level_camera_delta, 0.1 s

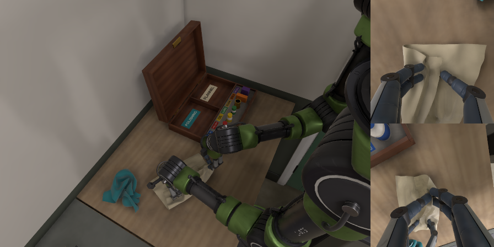R 69 880 485, 3 100 -3, 65 -4 -76, 0, tips 0 -9 146, 12 3 147, -12 4 148. L -87 963 416, 6 99 -10, -54 12 84, 32, tips 0 25 145, 12 -24 147, -12 -24 146. Base. Camera 983, -3 79 61, 100 3 0

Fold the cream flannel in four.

R500500500t500509496i500492497m500491496 L498500504498500499491t500497500i500506499m500504500 B500500500
